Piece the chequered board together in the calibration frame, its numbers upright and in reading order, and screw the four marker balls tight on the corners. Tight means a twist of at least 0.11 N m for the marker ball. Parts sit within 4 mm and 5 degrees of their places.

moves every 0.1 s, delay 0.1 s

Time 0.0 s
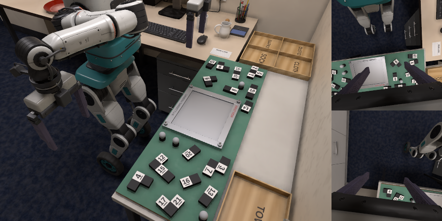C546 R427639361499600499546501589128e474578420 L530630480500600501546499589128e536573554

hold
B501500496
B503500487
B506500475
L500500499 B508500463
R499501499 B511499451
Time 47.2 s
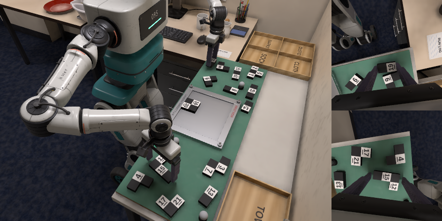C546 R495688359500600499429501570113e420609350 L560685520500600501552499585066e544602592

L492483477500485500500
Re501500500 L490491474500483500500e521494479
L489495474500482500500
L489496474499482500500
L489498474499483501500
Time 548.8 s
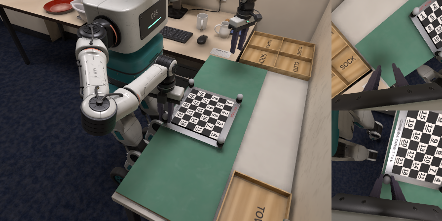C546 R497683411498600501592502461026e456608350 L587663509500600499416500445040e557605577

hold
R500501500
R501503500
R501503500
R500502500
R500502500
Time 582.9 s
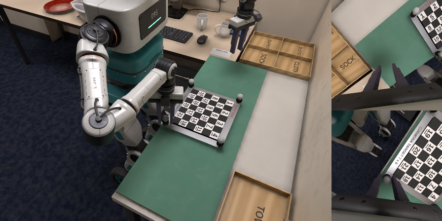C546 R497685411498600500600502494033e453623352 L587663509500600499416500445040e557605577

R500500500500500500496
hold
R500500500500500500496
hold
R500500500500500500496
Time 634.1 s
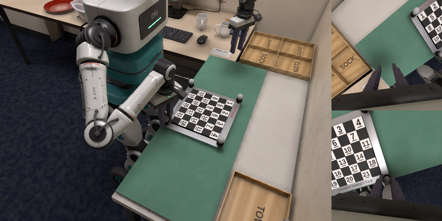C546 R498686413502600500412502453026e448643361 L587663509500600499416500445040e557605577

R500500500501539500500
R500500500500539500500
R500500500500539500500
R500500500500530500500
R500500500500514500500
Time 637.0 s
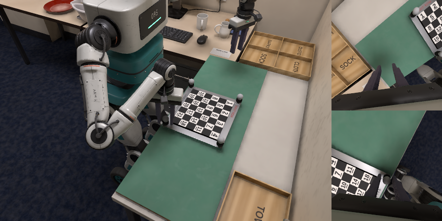C546 R498686413502600499400502509041e447647363 L587663509500600499416500445040e557605577

R500500500500470500500
R500500500500470500500
R500500501500470500500
R500500500500470500500
R500500500500470500500
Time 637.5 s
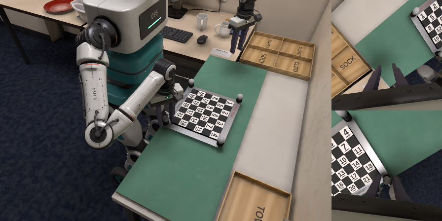C546 R498686413502600500412502452041e448642361 L587663509500600499416500445040e557605577

R500500500500473500500
R500500500500484500500
hold
hold
hold
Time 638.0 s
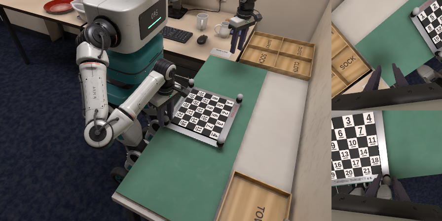C546 R497686413502600500431502427041e448641359 L587663509500600499416500445040e557605577

hold
hold
hold
R500500500500500500496
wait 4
R500500500500500500496
hold
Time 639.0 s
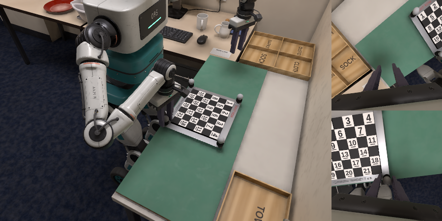C546 R497686413502600500431502427033e448641359 L587663509500600499416500445040e557605577

R500500500500500500496
hold
R500500500500500500496
hold
R500500500500500500496
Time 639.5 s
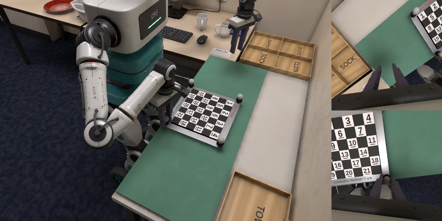C546 R497686413502600500431502427027e448641359 L587663509500600499416500445040e557605577

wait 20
R500500500500501500500
R500500500500505500500
R500500500500509500500
R500500500500500500500
hold
hold
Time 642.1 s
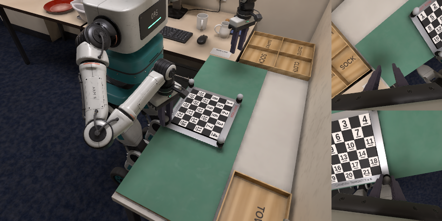C546 R498686413502600500429502430027e448641360 L587663509500600499416500445040e557605577

hold
hold
R500500500500499500515
R500500500500499500514
hold
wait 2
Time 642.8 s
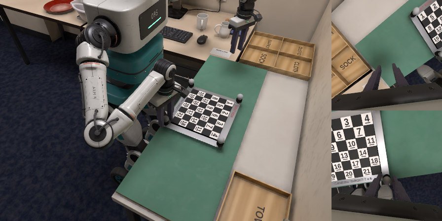C546 R498686413502600500429502429041e448641360 L587663509500600499416500445040e557605577

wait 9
R500492500500500500540e504492496
R500482500500500500540e509483492
R500473500500500500540e513475489
R500466499500500500540e515469488
R500463498500500500526e513465488
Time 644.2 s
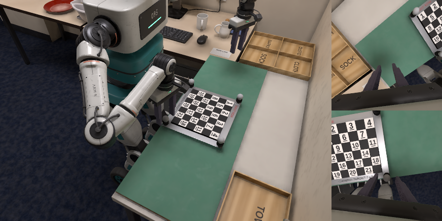C546 R498677413502600500429502429081e453630355 L587663509500600499416500445040e557605577

R499464495e507463488
R498470485e492462487
R498478475e477465488
R497488468501500501500e466473491
R497496464e462484495
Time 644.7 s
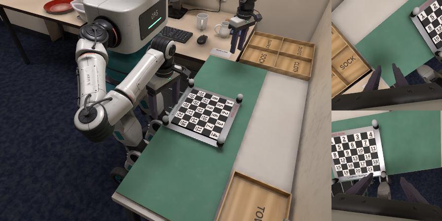C546 R497662406503600500429502429101e450614350 L587663509500600499416499445040e557606577

R497500463
R497502463
R497501462
R497500462
R496500462
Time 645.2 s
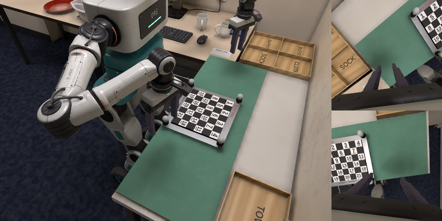C546 R495661384502600501430502429101e428607349 L587663509500600499416499445040e557605577

R496500463
R497499463
R497499463
R497500467
R498500473
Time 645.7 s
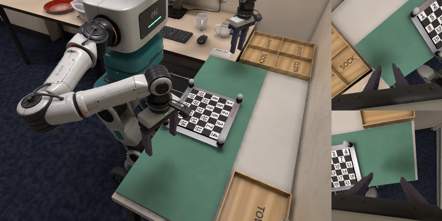C546 R494661363502600501429502429101e420605350 L587663509500600499416499445040e557605577

R499500481
R499500487
R499500493
hold
hold
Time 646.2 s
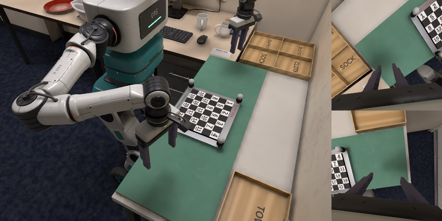C546 R493661355502600501429502429101e419604350 L587663509500600499416500445040e557605577

hold
hold
hold
hold
hold
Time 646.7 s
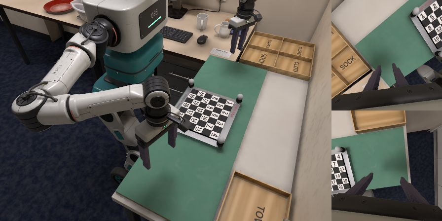C546 R493661355502600500429502429101e419604350 L587663509500600499416500445040e557605577

hold
hold
hold
hold
hold
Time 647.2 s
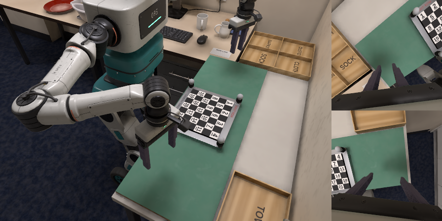C546 R493661355502600500429502429101e419604350 L587663509500600499416500445040e557605577

done
